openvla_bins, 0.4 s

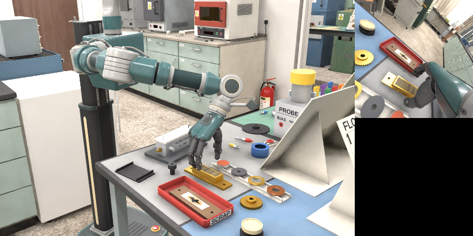R 87 123 1013, 2 94 34, -75 24 -61, 68, tips 15 5 125, 23 88 126, 6 88 125, -10 40 66, -22 39 59. Base. Camera 524, -2 -94 -34

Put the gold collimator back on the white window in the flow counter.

128 143 133 128 126 128 154 128 130 128 128 127 128 128 126 128 128 128 128 128 128 128 128 128 128
